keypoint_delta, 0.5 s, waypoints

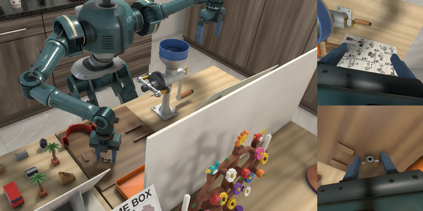R -144 876 760, -1 100 0, 100 1 -10, 50. L 259 532 1193, 0 100 0, 77 0 64, 110. Base. Camera 1682, 4 62 78, 100 -7 0

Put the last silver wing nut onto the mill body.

R499501499516500500486500503 L500500500 B500500500
